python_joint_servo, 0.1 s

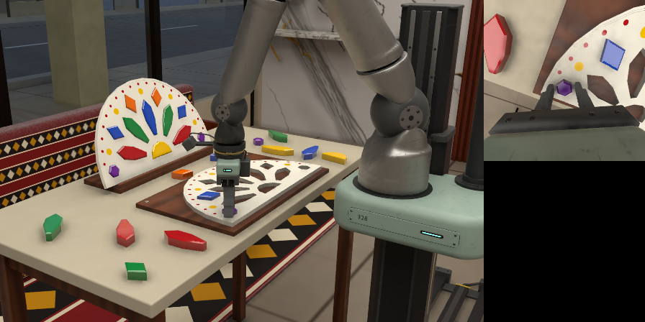R joints 48 26 -14 136 18 20 -18, 212 -303 36, 0 0 -100, -86 -51 0, 42. Torso joints 490. Base. Camera 1150 330 527, -80 -51 -32, -54 84 1
arm.servo_j([0.831, 0.453, -0.247, 2.370, 0.321, 0.349, -0.318])
arm.gripper.move(0.042)
torso.move(0.490)
base.move(0.000, 0.000, 0.000)

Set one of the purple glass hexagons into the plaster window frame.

arm.servo_j([0.832, 0.453, -0.246, 2.371, 0.322, 0.348, -0.319])
arm.gripper.move(0.043)
